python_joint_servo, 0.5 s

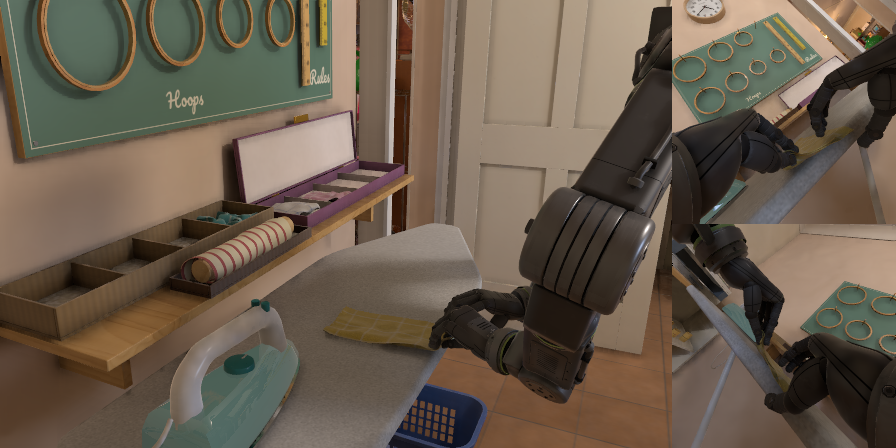R joints 22 17 -93 87 -85 -44 112, 345 138 883, 58 50 -64, 43 49 76, 39, tips 13 13 104, 18 65 105, 4 66 105, -10 66 102, -23 67 92. L joints 26 64 -103 108 -89 -65 141, 349 212 907, 68 -29 -67, -63 23 -74, 0, tips 13 -34 105, 22 -41 105, 2 -40 106, -10 -38 102, -23 -40 92. Torso joints 869. Base. Camera 79 1016 1366, 48 -82 -30, -86 -50 0
right.servo_j([0.376, 0.290, -1.628, 1.511, -1.485, -0.766, 1.950])
right.gripper.move(0.039)
right.move_thumb(0.013, 0.013, 0.104)
right.move_index(0.018, 0.065, 0.105)
right.move_middle(0.004, 0.066, 0.105)
right.move_ring(-0.010, 0.066, 0.102)
right.move_little(-0.023, 0.067, 0.092)
left.servo_j([0.453, 1.122, -1.803, 1.890, -1.559, -1.136, 2.456])
left.gripper.move(0.000)
left.move_thumb(0.013, -0.034, 0.105)
left.move_index(0.022, -0.041, 0.105)
left.move_middle(0.002, -0.040, 0.106)
left.move_ring(-0.010, -0.038, 0.102)
left.move_little(-0.023, -0.040, 0.092)
torso.move(0.869)
base.move(0.000, 0.000, 0.000)

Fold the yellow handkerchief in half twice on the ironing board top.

right.servo_j([0.385, 0.274, -1.618, 1.499, -1.471, -0.752, 1.944])
right.gripper.move(0.040)
right.move_middle(0.004, 0.065, 0.105)
right.move_ring(-0.010, 0.065, 0.102)
left.servo_j([0.481, 1.187, -1.796, 1.974, -1.506, -1.056, 2.462])
left.move_thumb(0.016, -0.058, 0.094)
left.move_index(0.016, -0.029, 0.100)
left.move_middle(0.004, -0.033, 0.103)
